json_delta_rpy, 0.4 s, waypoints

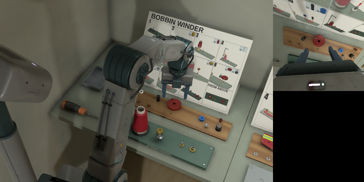R 499 -112 86, -1 0 -100, 20 -98 0, 70. Base. Camera -419 -249 1046, 66 21 -72, 31 -95 1

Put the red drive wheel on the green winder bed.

{"arm": {"position": {"x": 12.6, "y": 0.0, "z": -25.5}, "rotation": {"roll": 0.3, "pitch": -0.6, "yaw": 1.6}}, "base": {"forward": 0.1, "left": 0.0, "turn_left": 0.0}}
